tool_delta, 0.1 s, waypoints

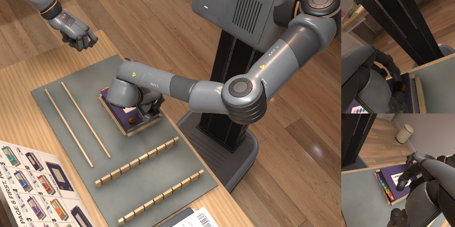R -231 916 863, 0 100 0, 93 0 -36, 18, tips 17 22 108, 26 70 109, 6 44 75, -13 40 66. L 1 1046 710, 1 100 2, -62 3 -79, 7, tips 17 -27 107, 25 -58 109, 6 -45 66, -13 -42 59. Camera 1091, 5 83 56, 100 -6 0

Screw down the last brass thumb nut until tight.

R499501500500500499499t500500500i500501500m500500500r500500499 L501501500499501517498t500500500i500504498m500500500r500500500
